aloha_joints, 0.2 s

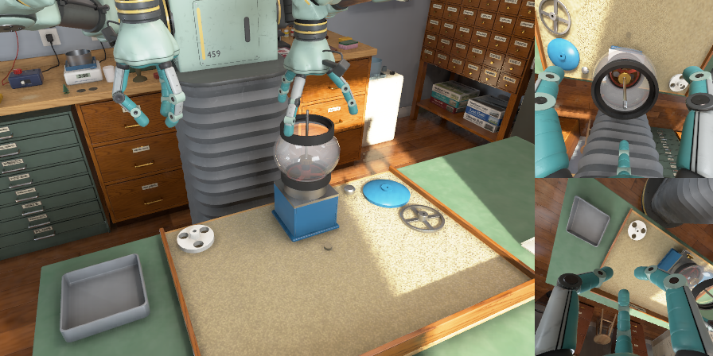R joints 111 40 -90 95 -119 128 98, 498 -223 1137, 0 0 -100, -5 100 0, 36, tips 0 -26 147, 22 13 147, -22 13 147. L joints 107 24 -93 104 -110 109 -2, 454 66 1071, 0 0 -100, 68 -73 0, 142, tips 0 91 141, 80 -46 141, -80 -46 141. Torso joints 379. Base. Camera 1120 -246 1393, -80 26 -55, 33 94 -3
[1.863, 0.414, -1.622, 1.818, -1.912, 1.910, -0.039, 1.00, 0.000, 0.091, 0.141, 0.080, -0.046, 0.141, -0.080, -0.046, 0.141, 1.931, 0.706, -1.564, 1.655, -2.072, 2.232, 1.702, 0.25, 0.000, -0.026, 0.147, 0.022, 0.013, 0.147, -0.022, 0.013, 0.147, 0.379, 0.000, 0.000, 0.000]

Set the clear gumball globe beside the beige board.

[1.805, 0.418, -1.639, 1.843, -1.952, 1.866, 0.001, 0.99, 0.000, 0.083, 0.144, 0.068, -0.039, 0.146, -0.069, -0.040, 0.146, 1.931, 0.706, -1.564, 1.655, -2.072, 2.232, 1.702, 0.25, 0.000, -0.026, 0.147, 0.023, 0.013, 0.147, -0.023, 0.013, 0.147, 0.379, 0.000, 0.000, 0.000]
